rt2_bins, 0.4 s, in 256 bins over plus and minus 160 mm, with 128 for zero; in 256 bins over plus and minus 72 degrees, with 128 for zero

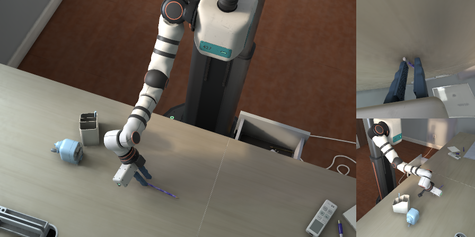R 532 -99 16, 8 59 -81, -99 13 -1, 20. Camera 1308 163 1689, -53 -12 -84, -32 94 7

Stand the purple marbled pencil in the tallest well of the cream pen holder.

0 127 127 128 128 128 128 237
